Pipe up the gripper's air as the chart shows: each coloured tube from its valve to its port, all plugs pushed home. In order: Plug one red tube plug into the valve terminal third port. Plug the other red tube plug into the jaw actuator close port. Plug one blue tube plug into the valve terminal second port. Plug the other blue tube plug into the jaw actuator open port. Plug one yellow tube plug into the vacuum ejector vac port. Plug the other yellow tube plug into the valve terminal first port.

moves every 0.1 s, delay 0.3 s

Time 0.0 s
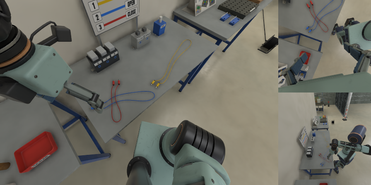C562 R455571278499600499597500478138e500517205 E513562

hold
B501499502
B502496507
B505492515
B508487523
B510483530
B512480537
B515477543
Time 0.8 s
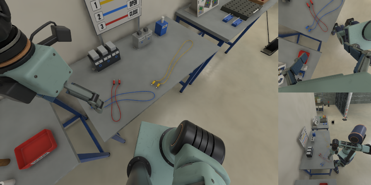C562 R455571278499600499597500477138e499517205 E513562

B517474549
B518471554
B520469558
B522467562
B523465566
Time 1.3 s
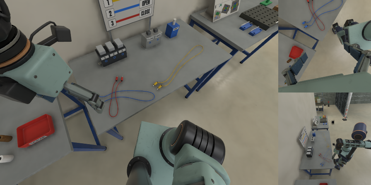C562 R455571278500600499597500477138e498517205 E513562

B524464567
B524464568
B524464569
B524464568
B524464568
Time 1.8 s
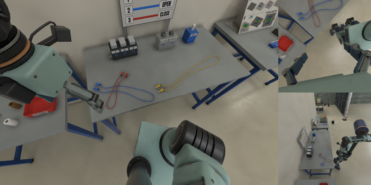C562 R455571278500600499597500477138e497517205 E513562

B523466565
B522467562
B520469557
B518471554
B516474549
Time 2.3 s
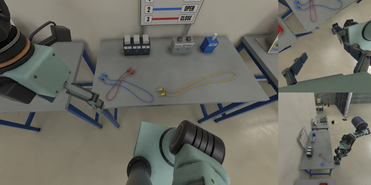C562 R455571278499600499597500477138e497517205 E513562

B514477543
B512481536
B510484529
B508488522
B505492515
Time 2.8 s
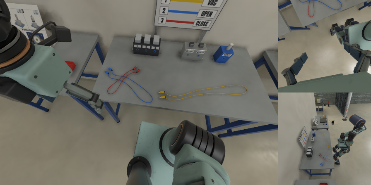C562 R455571278499600499597500477138e499517205 E513562

B502496507
hold
hold
hold
hold
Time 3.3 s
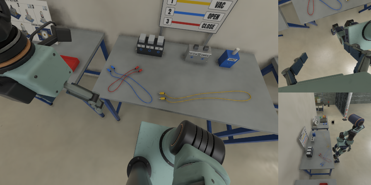C562 R455571278499600499597500477138e500517205 E513562

hold
E491488
E472464
E452439
E444427
E454440
hold
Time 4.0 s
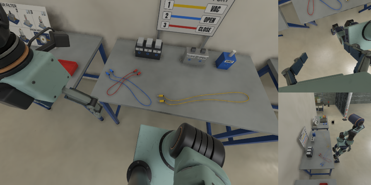C559 R453572276499600499598500481138e501518204 E511559

hold
hold
hold
hold
hold
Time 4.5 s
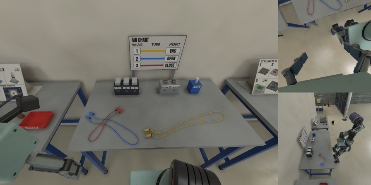C543 R445577261500600499600500502138e507524201 E498543

hold
R494489502505500503460
R488476504510501506460
R484466504513501508460
R482460504515500509460
R483455501516500510460e504512486
R485453498516499511460e505513485
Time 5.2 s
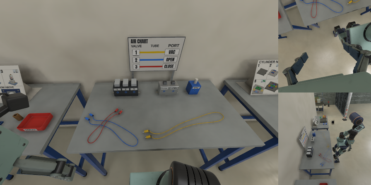C543 R442572262495600506600505502131e508525199 E498543

R488451496517498511460
R490449495517498511460
R493449494516498511466
R495448493515497511500
R497447491515497511500
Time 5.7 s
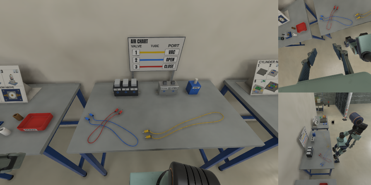C543 R434548262477591535597522507061e511530193 E498543

R498446491516497511500
R500446491515496511500e506506494
R503446491515496511500
R508445493514497510500
R512445495514497509500
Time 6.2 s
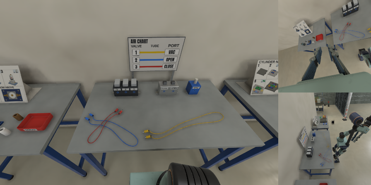C543 R432519257458571557590537521027e515533189 E498543

R515446498513497509500
R517446499512498509500
R521446503512499509500
R524448506511499508500
R527449510510500507500
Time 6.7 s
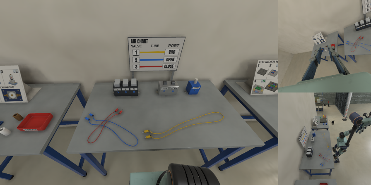C543 R437489254443545569581546537027e520532188 E498543

R530451515509501507500
R533455518507502507500
R536460520506503506500
R536464524505504506500
R535468527504504505500
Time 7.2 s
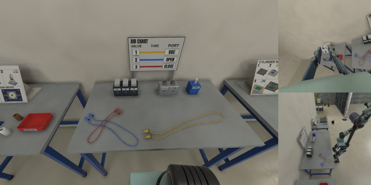C543 R450461258438523575574549547027e525527193 E498543

R535474530502505504500
R536479533501506504500
R536484538500506504500e501490513
R535488541499506503500e501489515
R533494543497507501500
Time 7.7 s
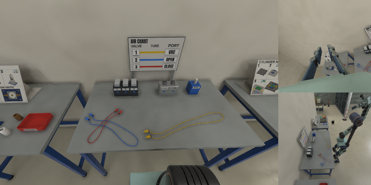C543 R470442271441511580572552546027e530519201 E498543

R531500545495507500500
R529506546494506500500
R527512547494506499500
R523517548493505498500e506491518
R519522549491505498500e511490521
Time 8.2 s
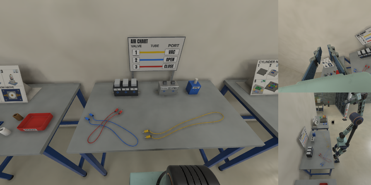C543 R489437293450513586575557535027e531513211 E498543

R515526548490504497500e513490522
R512530547490503497500e508491523
R507534544489502496500e501492521
R503538542489502496500e502493521
R500540540489502495500e504493521
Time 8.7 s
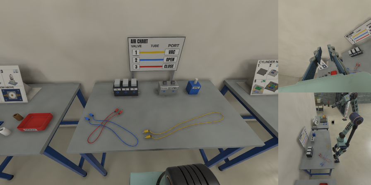C543 R501447320458529586579558519027e536507222 E498543

R498541536488501495500
R496544534488500495500e500494522
R494547533488500495500e502496521
R493547530489500495500e501496521
R491547528489500495500e499496522
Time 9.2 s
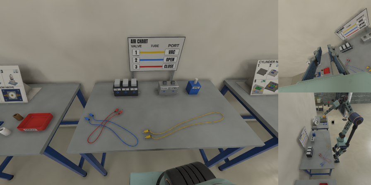C543 R502468342464549579584554505027e537503234 E498543

R490548525489499495500e497496522
R492550524488499494500
R493550521489500494500
R500500500500500500500
hold
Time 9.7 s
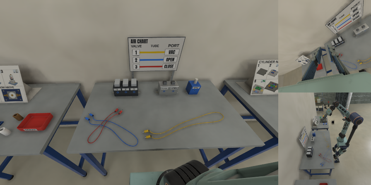C543 R498494359469569566589545495027e538501246 E498543

hold
hold
hold
hold
R501501499
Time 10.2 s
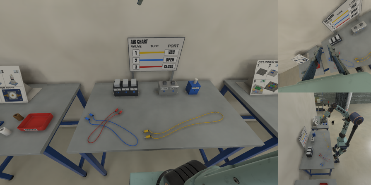C543 R497499361470572563590543493027e536501249 E498543

R501512506497502501500
R500500501500500500500
hold
hold
hold
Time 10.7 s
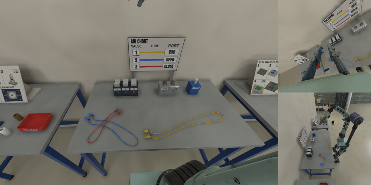C543 R497502362470573562590543491027e536501249 E498543

hold
R501500500
R511501499
R522502500
R532503503
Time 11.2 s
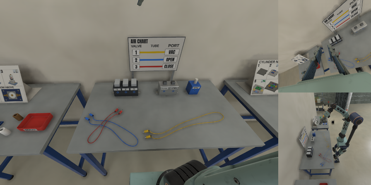C543 R497500361470572562590543493027e536501248 E498543

R537505506
R539506510
R538506514
R537508519
R534511522499501499500
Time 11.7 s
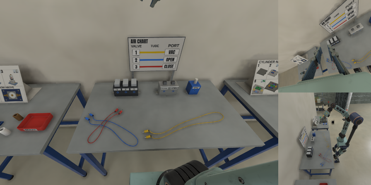C543 R510501363470572562590543493027e538501246 E498543

R530515523498501499500
R526518524498502498500
R522521526498503498500
R519524528497503497500
R515528527496503497500
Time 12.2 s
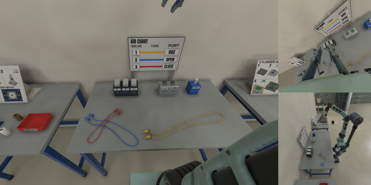C543 R529507373470573561590543492027e537500255 E498543

R512532526495504497500
R508534523495504496500
R505536521495504496500
R501539519494505496500
R497542517493505496500
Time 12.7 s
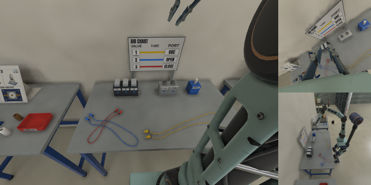C543 R539521387477579557591538485027e534501269 E498543

R491545513493505495500
R486548509493505495500
R482548506493505495500
R480548504493505495500
R476546501494505496500
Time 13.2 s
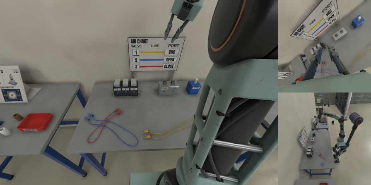C543 R538543397488587548592528473027e530503278 E498543

R473544498494505496500
R471542495494504496500
R469542493494503497500
R468540490495503497500e482504506
R466539489496503497500
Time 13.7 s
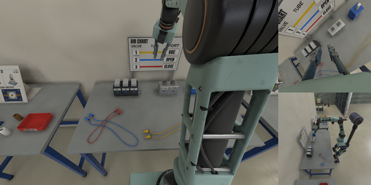C543 R526569398500593538591516461027e524505284 E498543

R465538488496503498500
R466538488496503498500
R468537487497502498500
R467537486497501499500
R467537484497501499500
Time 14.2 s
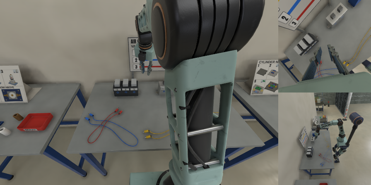C543 R509591393507596529589507455027e515508288 E498543

R466539484498501499500
R465539485499501499500
R467539485499501499500
R469539485
R471539485
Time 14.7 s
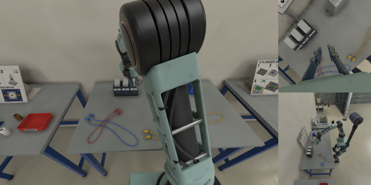C543 R490612386511597523588502452027e505512291 E498543

R472540485
R473542485
R476544485
R479543485
R484535487
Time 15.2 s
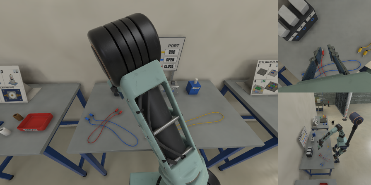C543 R473634378513597522587500451027e493518294 E498543

R489526491
R494513496
R498503499
hold
hold
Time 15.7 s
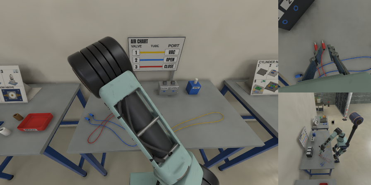C543 R463654370513597522587500451027e481527296 E498543

R499508503499503501500
R498516506499505501500
R500519506
R502517504500501500500
R502512502
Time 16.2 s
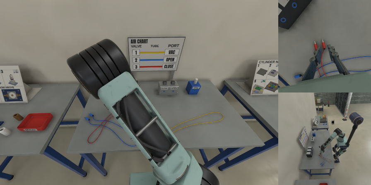C543 R462656371512597522586501449027e480529297 E498543

R501506501
hold
hold
R500500500
R500501500500500500473
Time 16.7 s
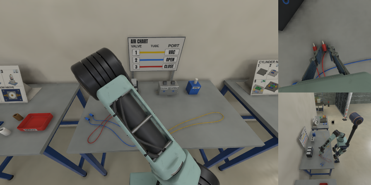C543 R463664373513597521585500447027e478534301 E498543

hold
hold
hold
hold
hold
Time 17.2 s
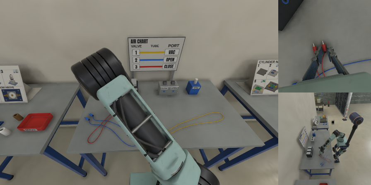C543 R463664373512597521585501447015e478534301 E498543

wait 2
R500491500
R502482501500499500500
R508473507500493500500
R515469516500487500500
R524472526499483500500
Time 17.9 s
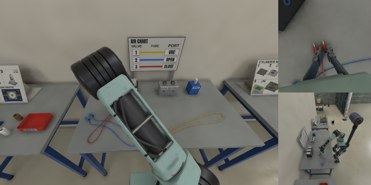C543 R463662373512597521585501447014e478533300 E498543

R531480532499482500500
R534489537500481500500
R534496539501480500500
R529505542501480500500
R523511543501482501500
